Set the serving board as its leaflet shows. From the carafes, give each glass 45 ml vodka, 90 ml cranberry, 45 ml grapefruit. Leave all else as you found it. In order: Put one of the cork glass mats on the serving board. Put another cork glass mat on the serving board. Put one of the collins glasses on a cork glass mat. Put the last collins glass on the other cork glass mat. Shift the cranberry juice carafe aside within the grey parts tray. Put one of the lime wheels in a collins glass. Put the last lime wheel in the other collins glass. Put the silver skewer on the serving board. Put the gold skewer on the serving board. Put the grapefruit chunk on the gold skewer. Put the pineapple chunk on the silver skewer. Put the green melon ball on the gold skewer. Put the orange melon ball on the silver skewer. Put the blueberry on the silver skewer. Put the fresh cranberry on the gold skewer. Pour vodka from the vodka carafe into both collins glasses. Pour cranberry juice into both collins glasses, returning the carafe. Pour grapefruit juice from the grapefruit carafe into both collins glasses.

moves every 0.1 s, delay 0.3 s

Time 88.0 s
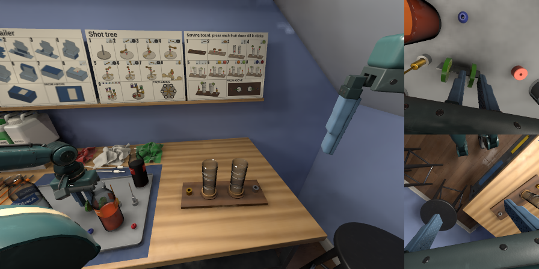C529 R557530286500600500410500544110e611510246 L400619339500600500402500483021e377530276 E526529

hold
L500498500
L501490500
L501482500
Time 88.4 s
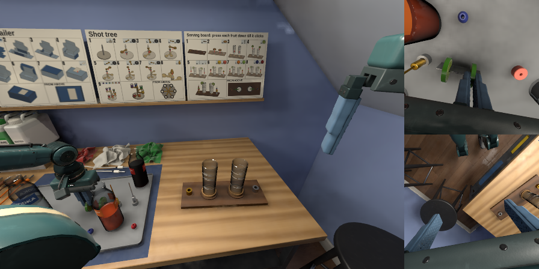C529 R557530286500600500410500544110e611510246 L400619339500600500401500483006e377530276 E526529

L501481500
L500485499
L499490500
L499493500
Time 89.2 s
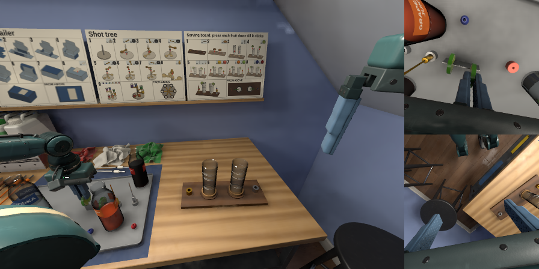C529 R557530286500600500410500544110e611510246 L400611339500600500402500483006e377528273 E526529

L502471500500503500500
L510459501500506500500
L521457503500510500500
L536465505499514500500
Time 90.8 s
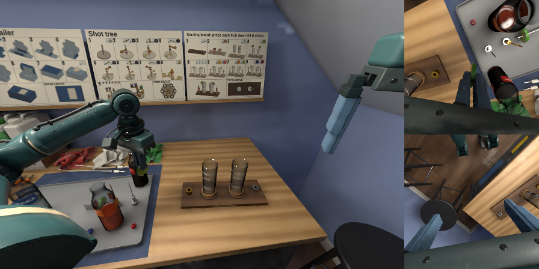C529 R557530286500600500410500544110e610510246 L458583347500600500414500551006e399557315 E526529

L556493508500519499500e541480525
L555493508500519499500e542474522
L555493507501519500500e544471517
L556493507501519499500e546476514
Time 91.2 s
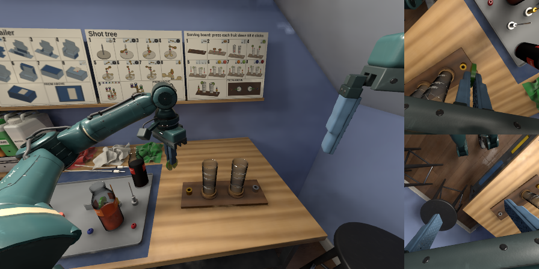C529 R557530286500600500410500544110e610510246 L479580349499600500429500570006e413553325 E526529

L557495508500519499500e552486512
L556498508500519499500e554494509
L556500507500518499500e555496505
L555500508501518499500e556495501
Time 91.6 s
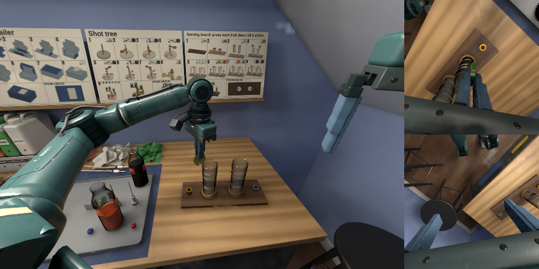C529 R557530286500600500410500544110e610510246 L502577352500600500451500587006e432542333 E526529

L555499508500518499500e556494496
L547500508500515499500
L537502506501512499500
L523505504501508499500
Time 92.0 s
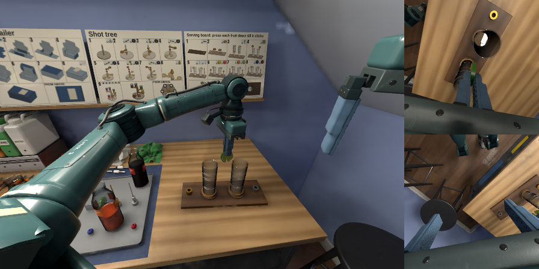C529 R557531286500600500410500544110e611510246 L525576355500600500476500597006e455540335 E526529

L512508503500504500500
L505510502
L502508501500501499500
L500504500
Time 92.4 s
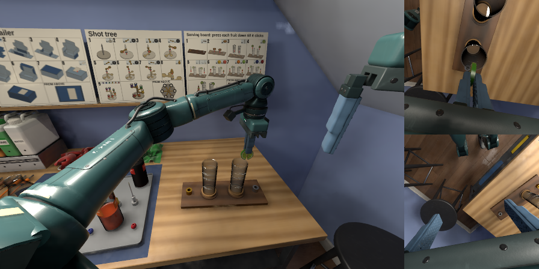C529 R557530286500600500410500544110e610510246 L541577357500600500494500600006e472538332 E526529

L499501500500500500500
hold
hold
hold
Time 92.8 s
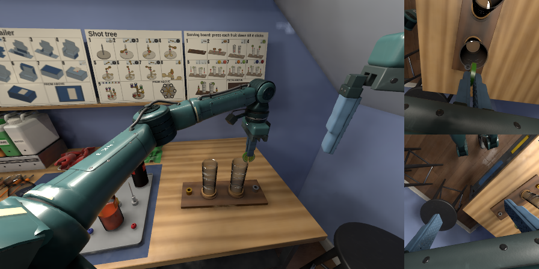C529 R557530286500600500410500544110e610510246 L542580358501600500496500600006e473539332 E526529

hold
L500500499
L501501498
L501505498
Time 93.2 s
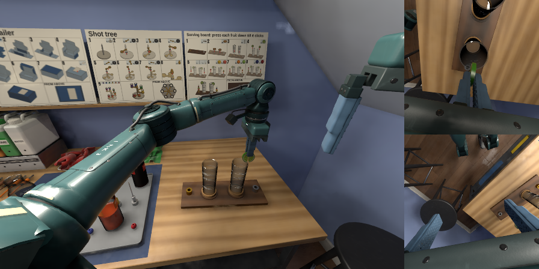C529 R557530286500600500410500544110e610510246 L542580358500600500495500600006e473539332 E526529

L500510499
L499516500
L499518500
L500514500
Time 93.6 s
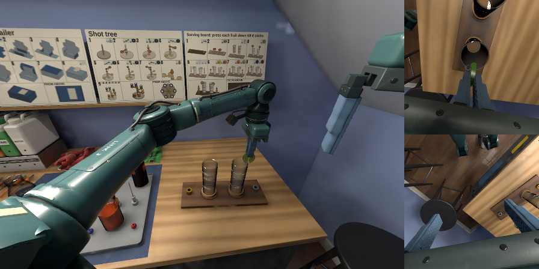C529 R557530286500600500410500544110e610510246 L543580357500600500495500600006e473540332 E526529

L500508500
hold
hold
hold
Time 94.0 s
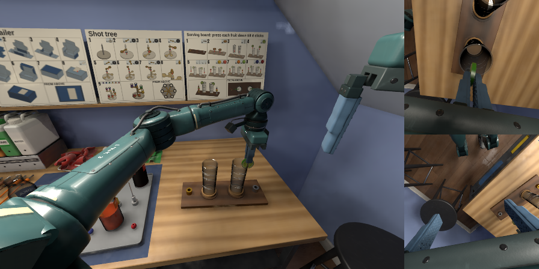C529 R557530286500600500410500544110e610510246 L543586357500600500495500600006e472543332 E526529

L499505501500500500515
hold
L500503500
hold
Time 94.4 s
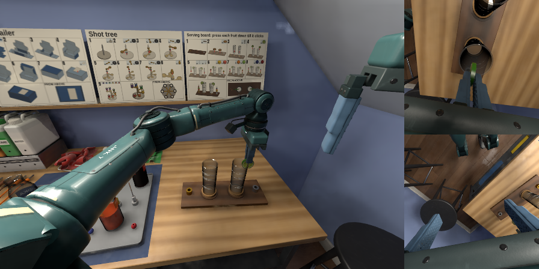C529 R557530286500600500410500544110e611510247 L543586357500600500495500600006e472543333 E526529

hold
hold
hold
L497485500499501500500
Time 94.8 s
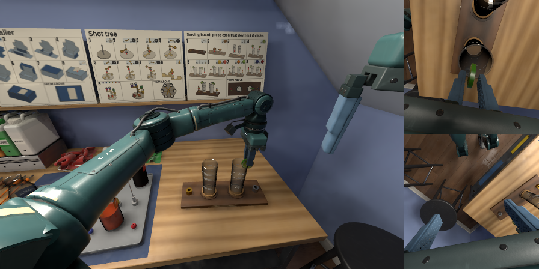C529 R557530286500600500410500544110e610510246 L542588357500600500495500600021e472544333 E526529

L491471499499503500500
L475471498499507499500e475486505
L457482495498512499500
L444493494497515499500
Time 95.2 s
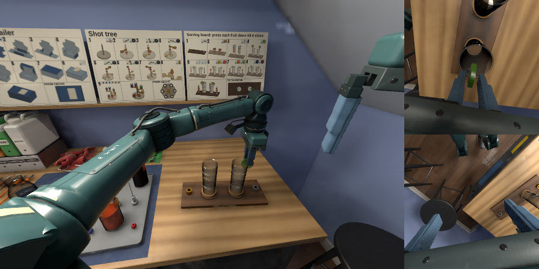C529 R557530286500600500410500544110e610510246 L542586357500600500496500600021e472543333 E526529

L440499492497517499500
L440502491497517499500e440506498
L440501490497517500500e442496493
L441500490496517499500e442496488
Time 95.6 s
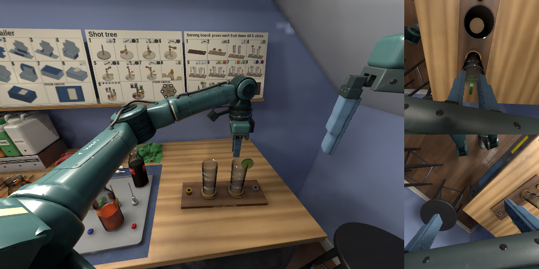C529 R557530286500600500410500544110e611510246 L527577355502600498511502599021e456540335 E526529

L442499491496517499500e446500485
L442499492497516499500
L442499493497516499500
L442500494497517498500
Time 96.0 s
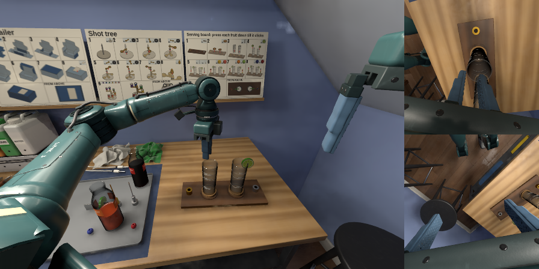C529 R557530286500600500410500544110e610510246 L502577352502600494535505594021e432540333 E526529

L442501494497517498500
L442501492497516498500
L443500491497516498500
L442500491497517498500
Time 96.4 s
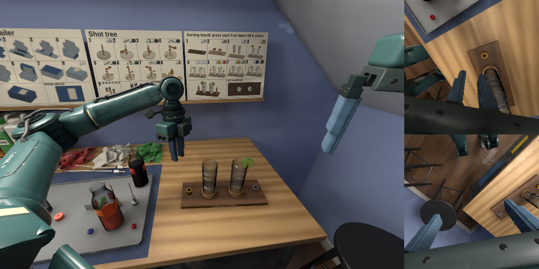C529 R557530286500600500410500544110e610510246 L478577349503599489556507583021e411543324 E526529

L442501493497517497500
L442501493497516497500
L443500493498516497500
L443500493498516497500
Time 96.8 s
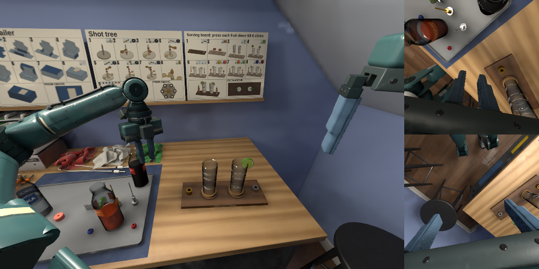C529 R557530286500600500410500544110e610510246 L454577346503599485574508567021e395544311 E526529

L444504493498517497500
L448516493497517497500
L456529494497516497500
L472543496498513497500
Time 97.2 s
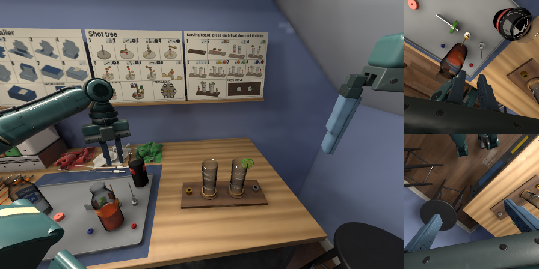C529 R557530286500600500410500544110e610510246 L427577342504598480589505545021e382545293 E526529

L486551499499510497500
L495552500499508498500
L499546500500506499500
L500534500500504499500
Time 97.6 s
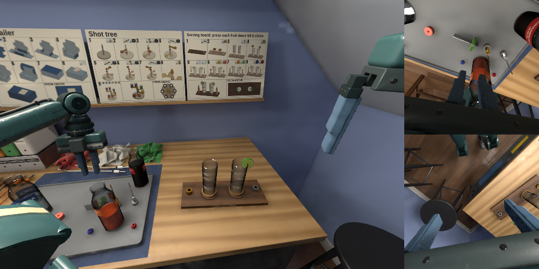C529 R557530286500600500410500544110e611510246 L412588340504597476596502527021e379544286 E526529

L500522499
L500513500500501500500
L500508500501501500500
hold
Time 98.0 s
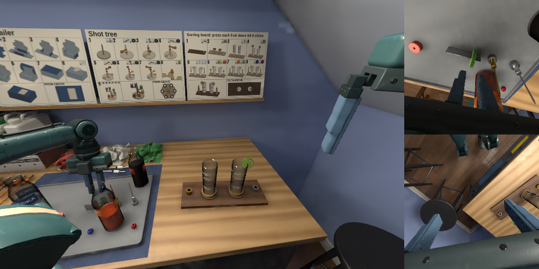C529 R557530286500600500410500544110e610510246 L411607340504596474598500518021e379544286 E526529

hold
hold
L500508498e499503500
L500516497e499503500
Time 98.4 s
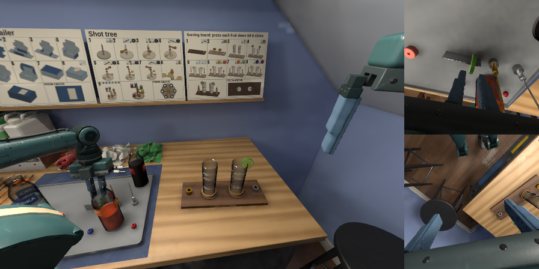C529 R557530286500600500410500544110e610510246 L411611340504597474599500517021e379544287 E526529

L500517497e500503501
L500513499
L500509499
L500506499
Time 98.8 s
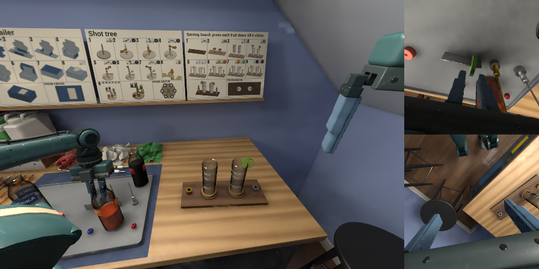C529 R557530286500600500410500544110e610510246 L411614339504597474599500517021e379545287 E526529

hold
L500501500
hold
L500500500500500500479
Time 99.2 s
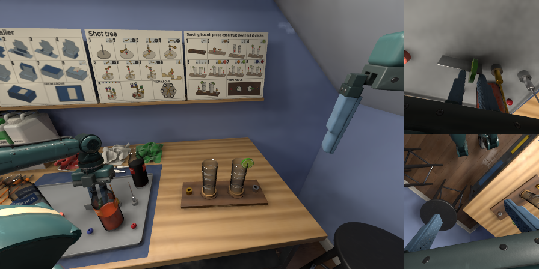C529 R557530286500600500410500544110e610510246 L411618339504597475599500517021e379545287 E526529

hold
hold
hold
hold
